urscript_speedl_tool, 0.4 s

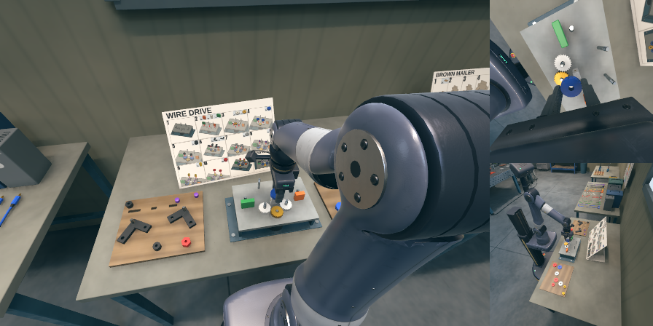R 100 524 382, 1 100 0, -7 0 100, 39. Base. Head -10 46. Camera 677, 0 72 70, 100 0 0

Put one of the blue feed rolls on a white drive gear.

speedl(in_tool([0.077, -0.023, 0.045, 0.01, 0.00, -0.01]), a=5)
rq_move(252)
set_base([0.000, 0.000, 0.000])
set_head([0.00, 0.00])
